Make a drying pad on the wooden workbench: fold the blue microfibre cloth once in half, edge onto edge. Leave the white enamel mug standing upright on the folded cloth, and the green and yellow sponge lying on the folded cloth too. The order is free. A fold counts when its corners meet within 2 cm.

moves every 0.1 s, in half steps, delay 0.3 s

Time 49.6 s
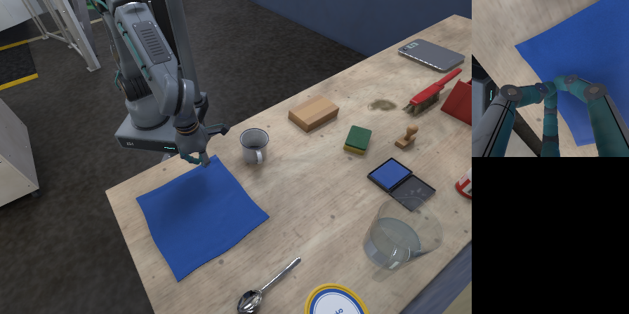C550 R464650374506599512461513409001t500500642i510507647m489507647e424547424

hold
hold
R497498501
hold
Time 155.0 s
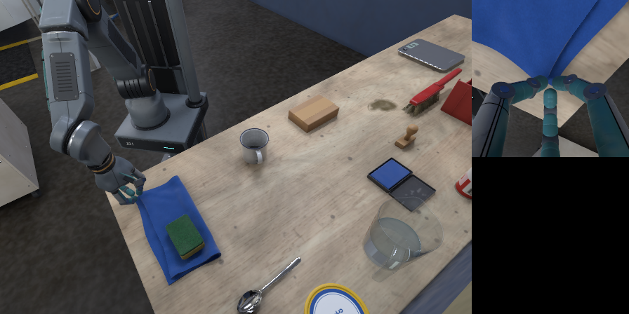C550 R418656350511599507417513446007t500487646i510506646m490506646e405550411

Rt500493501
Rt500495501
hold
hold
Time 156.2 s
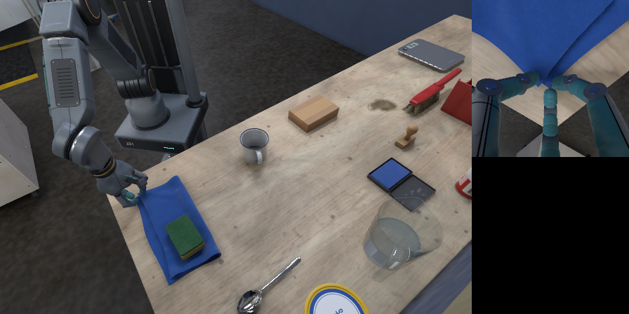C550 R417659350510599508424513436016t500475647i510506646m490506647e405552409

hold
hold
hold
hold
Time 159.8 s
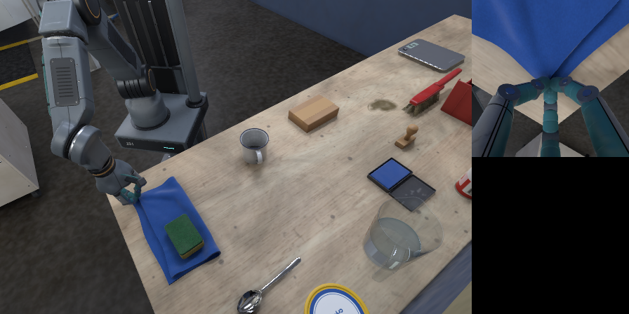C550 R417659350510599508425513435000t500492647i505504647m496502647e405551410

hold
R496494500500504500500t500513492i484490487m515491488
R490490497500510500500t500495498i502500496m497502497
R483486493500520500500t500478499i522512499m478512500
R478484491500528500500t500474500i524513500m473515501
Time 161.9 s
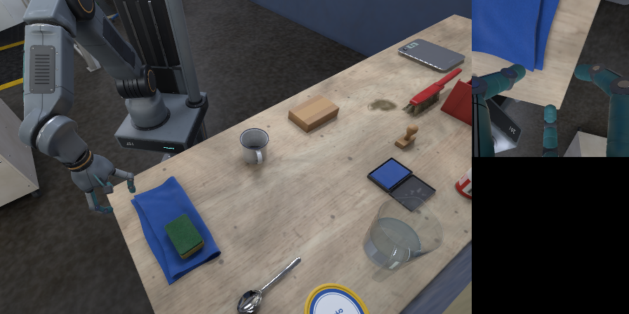C550 R409650346512599503405512471071t500455647i538522647m462522647e401549413

R575436530499510506500t500490500i513507499m487507499
R590450535500510504500t500495499
R602458542500510504500
R612464549501512503500t500499500
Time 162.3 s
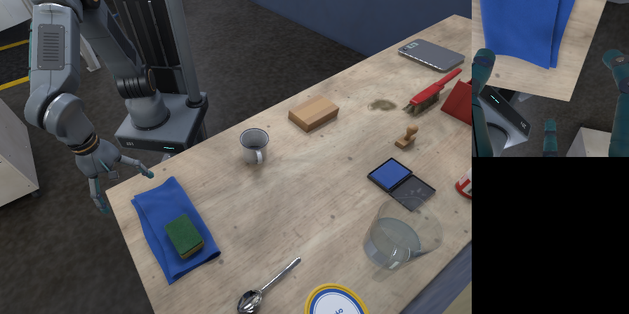C550 R416639349509600502404509475142t500419647i568539648m432539648e403546419

R619468557500512504500t500501500
R620474560501512503500
R620480560499510502500
R618482559499510502500
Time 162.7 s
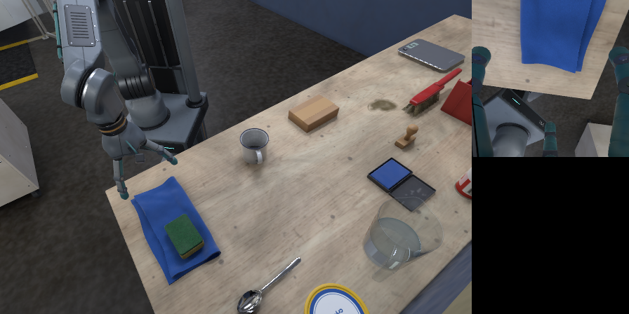C550 R433632356506600501402506481142t500417646i571541647m429541647e408544426

R620482560498510504500
R619484562500512504500
R619488562501512503500
R618496559501512503500
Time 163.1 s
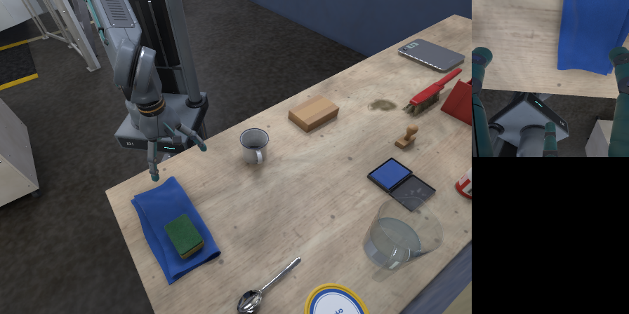C550 R452629365504600500401504487142t500418646i571541647m428541647e414543431

R618502559500512500500
R617506556500512500500
R616508558500512500500
R615510557500514500500
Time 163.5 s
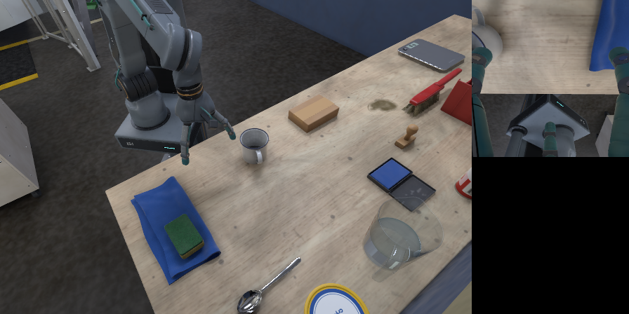C550 R471627375501600500400501494142t500418646i571541647m428541647e421543433

R608514556502512501500
R594524549500510500500
R576534540501508498500
R555544529
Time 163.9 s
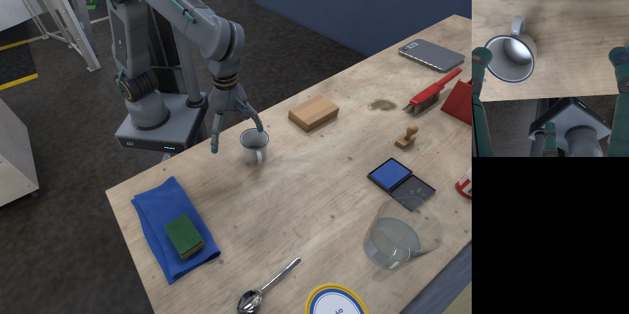C550 R490629384500600499400500501142t500418646i571541647m428541647e431546433

R537546519501502498500
R521534511
hold
hold
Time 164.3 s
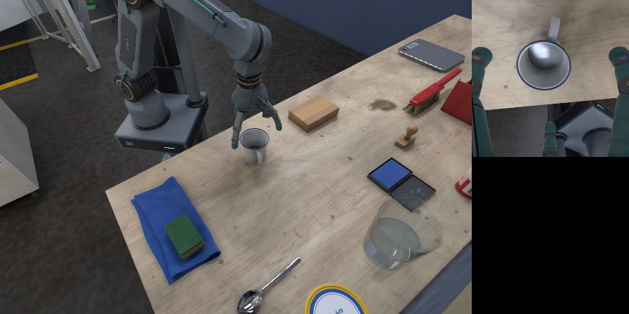C550 R502634390500600500400500505142t500418646i571541647m428541647e440550433

hold
R497498501
hold
R496502500t500505500i495497500m505498500
R496510500
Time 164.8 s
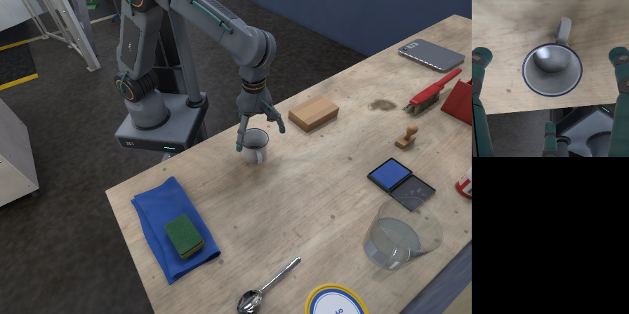C550 R505638392500600500400500505142t500418646i571541647m428541647e442551432

R496526498
R495542497t500501500i499500500m501499500
R494554495t500507502i492495503m508495503
R494560495t500502501i496498501m503498501
R494554495t500506502i490494502m509495502
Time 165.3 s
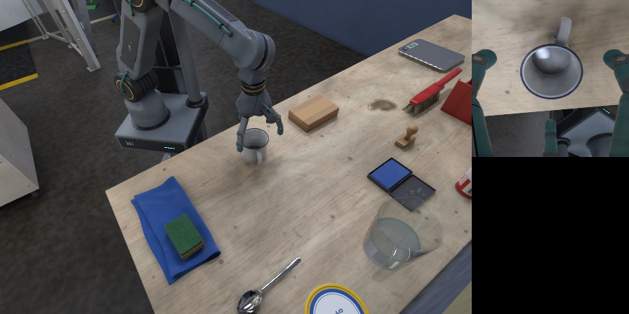C550 R505641392500600500400500505137t500423647i566538647m434539647e442551432

R496544495t500497499i504503498m496502498
R497530496
Ri507504498
R498506499t500498499
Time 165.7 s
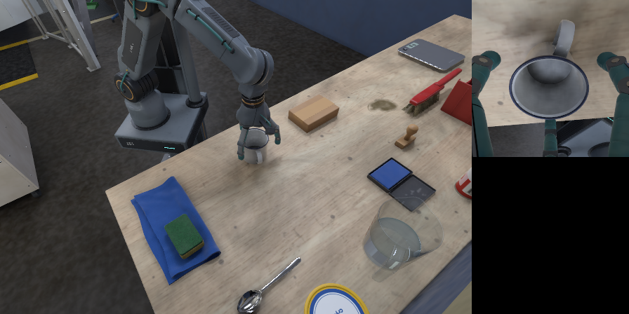C550 R504650391500600500400500505124t500428648i559534649m440535649e445553430

hold
hold
hold
Rt500507500i496498500m504498500
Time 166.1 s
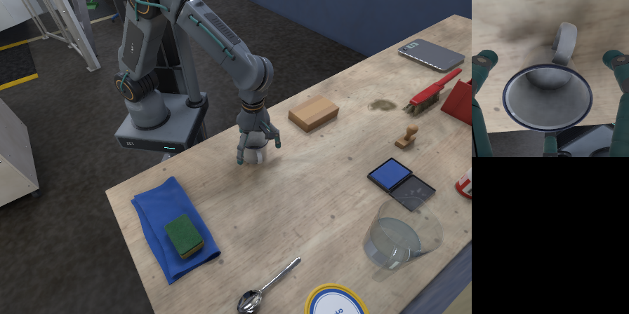C550 R504653390500600500400500505135t500424647i566538647m434538647e446554429

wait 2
Ri497498500m503498500
Ri497498500m503498500
Rt500501500i497498500m503498500
Rt500502500i497498500m503498500
Rt500503500i497498500m503498500
Rt500503500i496498500m503498500
Rt500503500i496498500m503498500
Rt500503500i496498500m503498500
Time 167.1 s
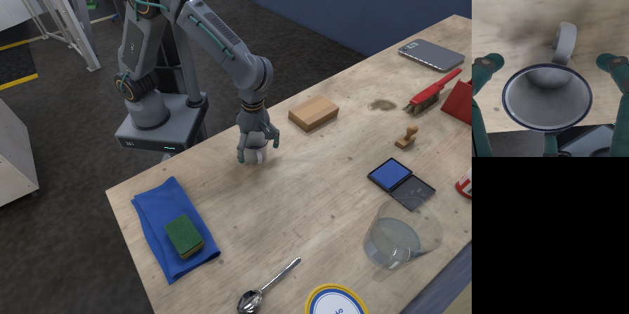C550 R504653390500600500400500505119t500432647i558534647m442534647e446554429

Rt500503500i496498500m503498500
Rt500499500i496498500m504498500
Rt500497500i496498500
Ri496498500m504498500
Ri496498500m504498500
Ri496497500
Ri496497500m504498500
Ri496497500m504498500
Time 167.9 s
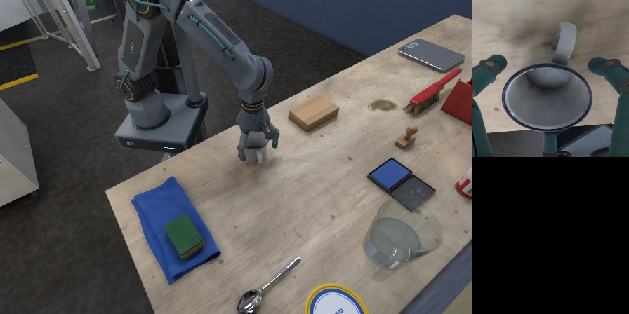C550 R504653390500600500400500505106t500434647i550529647m448530647e446554429

Ri496498500m504498500
Ri496498500m504498500
Ri496498500m504498500
Ri496498500m504498500
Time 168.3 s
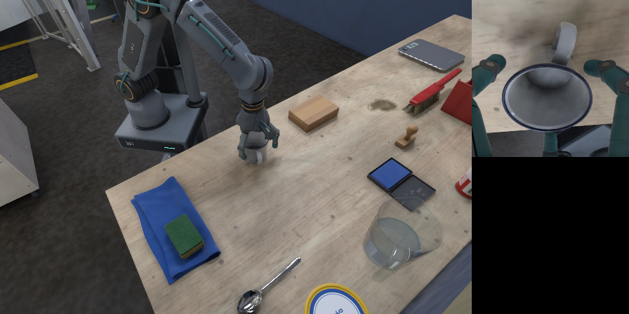C550 R504653390500600500400500505100t500433647i546527647m452528647e446554429

Ri496497500m504497500
Ri496497500m504497500
Ri496497500m504497500
Ri500500499m504498500
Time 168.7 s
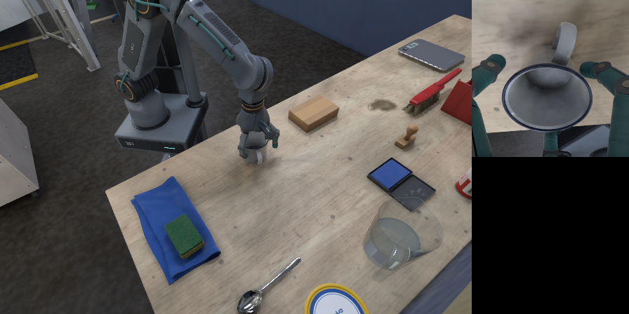C550 R504653390500600500400500505093t500433647i541524647m457525647e446554429

Rt500505500i499500499m501500499
Rt500514500i492496498m508496498
Rt500522500i481490496m518490496
Rt500527497i472485491m527485491
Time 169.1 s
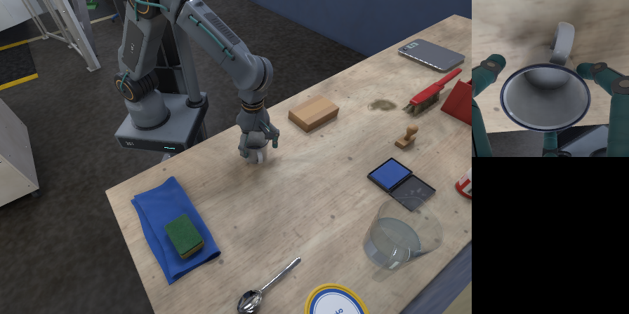C550 R504653390500600500400500505088t500433647i539522647m460522647e446554429

Rt500521497i472486490m528486490
Ri472486490
hold
hold
hold
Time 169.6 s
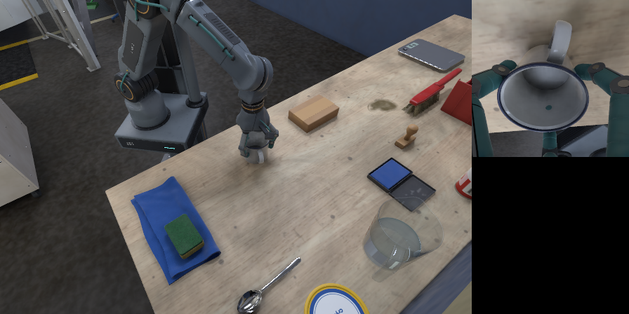C550 R504653390500600500400500505075t500447647i536519646m462520646e446554429

hold
R498496499
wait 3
R496484498
R495472497
R493456496i471487490m528486491
R488450494500504500500
R470448484500508500500
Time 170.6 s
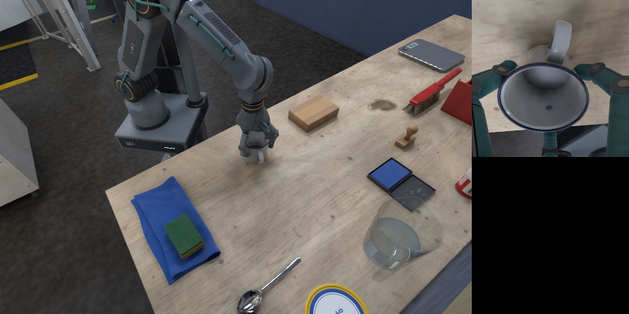C550 R504652390500600500400500505075t500448646i536519646m463520646e446554429

R453450473500512500500
R434458459500516500500
R423468449500518500500
R420480445500518500500
